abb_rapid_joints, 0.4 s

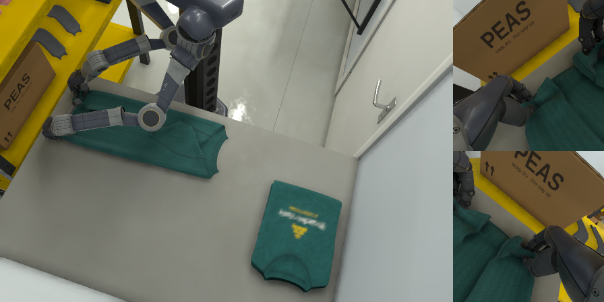R joints -92 52 98 102 -71 -61 47, 437 -111 15, 7 9 -99, 62 -78 -3, 2, tips 17 43 122, 21 59 125, 4 59 124, -12 55 122, -27 56 109. L joints 10 62 -68 46 81 -59 -40, 591 -12 15, -10 -1 -99, -41 91 3, 1, tips 16 -43 121, 22 -59 125, 4 -59 125, -13 -56 122, -28 -56 109. Torso joints 568. Base. Camera 621 871 1409, -31 -26 -91, -74 67 6
T_ROB_R: MoveAbsJ [-92.5,51.9,98.4,102.0,-71.3,-60.7,47.0], vmax, fine, tool0;
T_ROB_R: g_MoveTo 1.6;
T_ROB_R: Set_thumb [16.6,42.6,121.8];
T_ROB_R: Set_index [20.5,59.3,125.3];
T_ROB_R: Set_middle [4.3,59.0,124.5];
T_ROB_R: Set_ring [-12.3,54.8,122.1];
T_ROB_R: Set_little [-27.2,56.2,109.3];
T_ROB_L: MoveAbsJ [10.1,61.6,-68.0,46.4,81.4,-59.2,-39.8], vmax, fine, tool0;
T_ROB_L: g_MoveTo 1.2;
T_ROB_L: Set_thumb [16.3,-42.9,121.3];
T_ROB_L: Set_index [21.9,-58.8,125.1];
T_ROB_L: Set_middle [4.0,-59.2,124.8];
T_ROB_L: Set_ring [-13.0,-55.8,122.2];
T_ROB_L: Set_little [-27.9,-56.4,109.0];
Set_torso [568.4];
Set_base [0.0,0.0,0.0];

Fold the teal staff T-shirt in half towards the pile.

T_ROB_R: MoveAbsJ [-92.3,52.3,98.1,102.0,-71.4,-61.3,46.7], vmax, fine, tool0;
T_ROB_R: g_MoveTo 0.0;
T_ROB_R: Set_thumb [19.6,69.9,107.2];
T_ROB_R: Set_index [19.8,39.3,117.3];
T_ROB_R: Set_middle [4.6,49.1,120.3];
T_ROB_R: Set_ring [-12.3,53.2,122.0];
T_ROB_R: Set_little [-27.2,55.4,109.3];
T_ROB_L: MoveAbsJ [10.4,61.7,-68.0,46.8,81.3,-59.9,-39.4], vmax, fine, tool0;
T_ROB_L: g_MoveTo 0.0;
T_ROB_L: Set_thumb [19.7,-69.8,107.4];
T_ROB_L: Set_index [20.1,-39.3,117.2];
T_ROB_L: Set_middle [4.8,-48.7,120.9];
T_ROB_L: Set_ring [-12.8,-53.1,122.0];
T_ROB_L: Set_little [-27.9,-54.5,109.0];
Set_base [-0.1,0.1,0.0];
